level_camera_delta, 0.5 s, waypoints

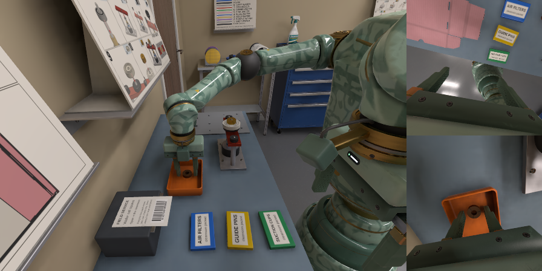R -70 414 457, -1 100 1, 100 1 0, 42. L 183 247 168, 0 100 0, -1 0 100, 110. Base. Camera 434, -2 53 85, 100 4 0

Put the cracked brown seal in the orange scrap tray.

R500483500500500500495 L499500501 B500500500
